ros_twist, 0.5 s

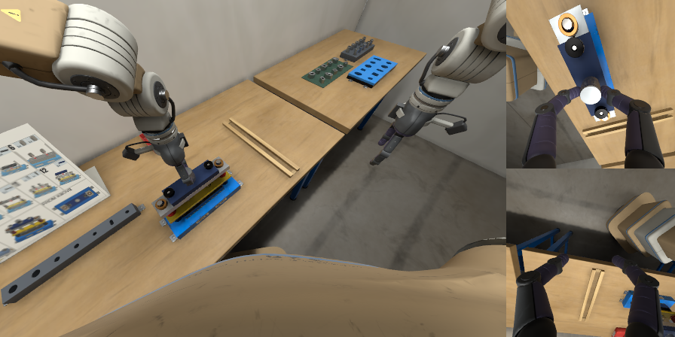R 330 -400 235, 0 0 -100, -71 71 0, 68, tips 0 -43 146, 0 42 147. L 359 131 201, 0 1 -100, 95 30 0, 26, tips 0 21 145, 0 -21 146. Base. Head -9 56. Camera 89 -13 597, 55 -8 -83, -15 -99 0

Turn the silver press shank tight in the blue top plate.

right_twist: {linear: {x: 0.000, y: 0.000, z: 0.000}, angular: {x: 0.00, y: 0.00, z: 0.00}}
right_gripper: {position: 0.067}
right_thumb: {thumb_x: 0.000, thumb_y: 0.000, thumb_z: 0.000}
right_index: {index_x: 0.000, index_y: 0.000, index_z: 0.000}
left_twist: {linear: {x: -0.001, y: 0.000, z: -0.001}, angular: {x: -0.01, y: 0.00, z: -2.05}}
left_gripper: {position: 0.011}
left_thumb: {thumb_x: 0.000, thumb_y: 0.000, thumb_z: 0.000}
left_index: {index_x: 0.000, index_y: 0.000, index_z: 0.000}
cmd_vel: {linear: {x: 0.000, y: 0.000}, angular: {z: 0.000}}
head: {pan: 0.00, tilt: 0.00}
